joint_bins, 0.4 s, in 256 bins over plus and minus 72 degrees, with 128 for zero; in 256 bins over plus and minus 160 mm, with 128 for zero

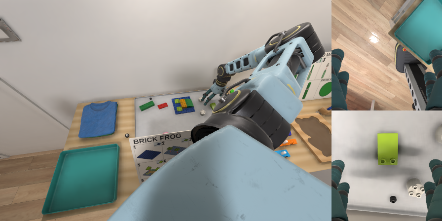R joints 22 100 -78 78 119 -41 -93, 227 -648 52, -1 0 -100, 51 86 0, 112, tips 19 -66 131, 19 66 131, -19 66 131, -19 -66 131. L joints 78 64 -54 100 -91 115 -56, 456 340 370, 0 0 -100, 0 -100 0, 112, tips 19 66 131, 19 -66 131, -19 -66 131, -19 66 131. Torso joints 727. Base. Head -48 55. Camera 101 -55 676, 38 -43 -82, -74 -67 0

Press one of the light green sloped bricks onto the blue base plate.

128 128 127 129 128 129 129 195 128 141 127 128 115 127 128 116 127 128 141 127 128 128 128 128 128 128 128 255 128 128 128 128 128 128 128 128 128 128 128 128 128 128 128 128 128 128
